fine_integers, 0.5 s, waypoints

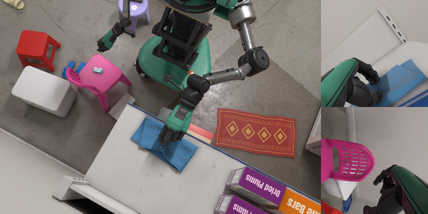R 309 -399 578, 21 -76 -61, 96 26 -1, 34, tips 15 13 125, 15 80 126, 7 43 74, -10 40 66, -21 39 60. L 725 238 1157, 56 -1 -83, -83 2 -56, 19, tips 15 -31 124, 24 -65 126, 6 -65 125, -10 -40 66, -21 -39 60. Camera 909 293 2189, -25 -11 -96, -47 88 2
30882,-39934,57758,14104,18527,-6967,3378,1507,1311,12454,1508,8035,12570,651,4344,7384,-970,4031,6583,-2098,3863,5983,72538,23799,115691,-18673,19031,-5815,1901,1509,-3062,12413,2387,-6454,12558,644,-6473,12483,-997,-4043,6583,-2100,-3944,5964

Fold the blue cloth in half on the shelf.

30886,-39927,57756,14104,18529,-6969,3388,1512,1309,12454,1521,8112,12574,652,4349,7371,-972,4002,6567,-2072,3864,6001,72063,23726,117506,-18678,19053,-5804,12,1621,-4414,12076,2286,-5726,12360,643,-5828,12287,-997,-4043,6283,-2100,-3944,5664
